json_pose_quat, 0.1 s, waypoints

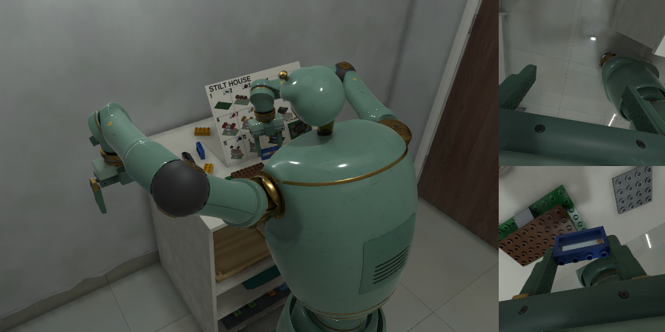R 460 -66 109, -17 -6 -98, -32 -94 12, 63. L 327 467 254, 0 0 -100, 0 -100 0, 110. Base. Camera -439 650 926, 65 -46 -61, -56 -83 2
{"right": {"position": [0.460, -0.066, 0.109], "rotation": [0.047, 0.982, -0.166, -0.081], "gripper": 0.063}, "left": {"position": [0.327, 0.467, 0.254], "rotation": [0.001, -1.000, 0.000, 0.001], "gripper": 0.110}, "base": [0.000, 0.000, 0.000]}

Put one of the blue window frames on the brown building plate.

{"right": {"position": [0.444, -0.001, 0.089], "rotation": [0.066, 0.995, -0.046, -0.064], "gripper": 0.053}, "left": {"rotation": [0.000, -1.000, 0.000, 0.000]}}
